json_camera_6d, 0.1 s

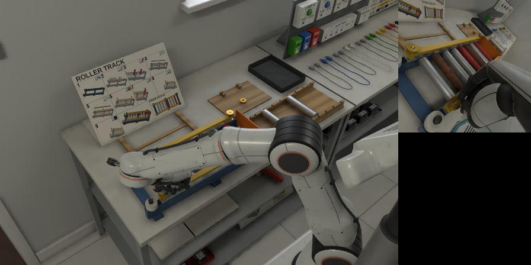R -103 195 1222, 0 72 69, 55 -58 60, 0, tips 21 71 168, 32 85 177, 8 81 175, -14 58 85, -30 57 76. Base. Camera 1106, 0 -72 -70
{"arm": {"position": [-0.103, 0.195, 1.222], "rotation": [-0.835, -0.379, 0.400, 0.551, -0.576, 0.604], "gripper": 0.000, "thumb": [0.021, 0.071, 0.168], "index": [0.032, 0.085, 0.177], "middle": [0.008, 0.081, 0.175], "ring": [-0.014, 0.058, 0.085], "little": [-0.030, 0.057, 0.076]}, "base": [0.000, 0.000, 0.000]}

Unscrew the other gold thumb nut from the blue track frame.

{"arm": {"position": [-0.107, 0.191, 1.225], "rotation": [-0.844, -0.379, 0.379, 0.536, -0.599, 0.595], "gripper": 0.028, "thumb": [0.021, 0.037, 0.177], "index": [0.034, 0.090, 0.178], "middle": [0.009, 0.090, 0.177], "ring": [-0.014, 0.057, 0.093], "little": [-0.030, 0.057, 0.080]}, "base": [0.000, 0.000, 0.002]}
